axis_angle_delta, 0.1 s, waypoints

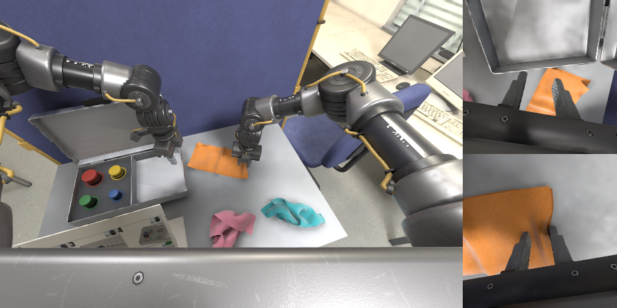R 509 -56 14, 1 4 -100, -18 -98 -4, 29. L 472 205 132, 0 1 -100, 100 -5 0, 40. Base. Head 0 56. Camera 120 -1 669, 56 0 -83, 0 -100 0

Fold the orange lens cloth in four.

right position: 0.1 0.7 -0.4; rotation: 1.00 -0.03 -0.06 1.5; gripper: 1.9
left position: 0.1 0.0 0.0; rotation: -0.56 -0.53 0.64 0.5
head: -0.2 0.0
